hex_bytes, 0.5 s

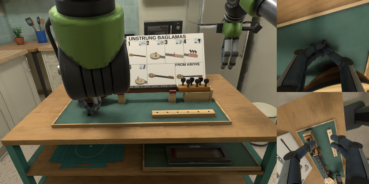R 303 192 610, 0 100 0, -23 0 -97, 40, tips 0 -29 146, 12 28 147, -12 28 147. L -215 379 627, 0 100 0, -94 0 35, 1, tips 0 10 146, 12 -8 147, -12 -8 147. Base. Camera 1289, -2 44 90, 100 5 0

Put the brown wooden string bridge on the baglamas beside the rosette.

800800800800800800ADA8008008008008008008008008008058107A2800800800FFF800800800800800800800800800800800800
